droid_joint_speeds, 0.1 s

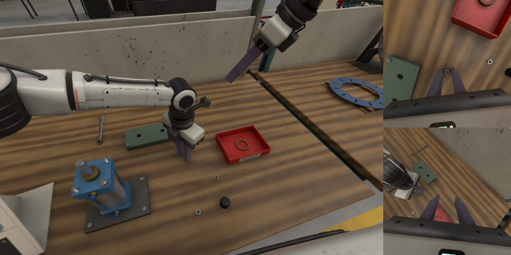R joints 123 57 -109 99 -69 67 -6, 539 -226 259, 35 35 -87, 70 -71 0, 50. L joints 95 -1 -111 77 100 -71 19, 451 -52 12, 0 0 -100, -82 -57 0, 26. Torso joints 365. Base. Camera 147 -16 493, 66 -14 -74, -20 -98 0

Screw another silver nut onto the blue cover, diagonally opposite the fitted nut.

[0.00, 0.00, 0.00, 0.00, 0.00, 0.00, 0.00, 0.61, -0.01, -0.01, 0.00, -0.03, 0.00, -0.01, -0.01, 1.00, 0.000, 0.000, 0.000, 0.00]
